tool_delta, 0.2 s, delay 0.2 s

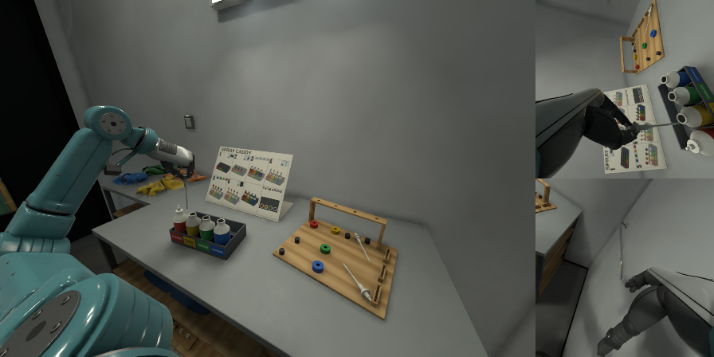R 405 139 -315, 0 100 0, 82 0 57, 96, tips 15 -12 123, 21 106 124, 4 106 125. L -252 185 523, -14 77 62, -98 -1 -22, 0, tips 16 -35 124, 17 -55 126, 7 -45 63. Base. Head 55 21. Camera 451, 0 35 94, 100 0 0

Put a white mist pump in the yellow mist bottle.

R500501501t500500500i500500500m500500500 L507499508500500500501t501491497i501511496m500500500 B500500500 E499500
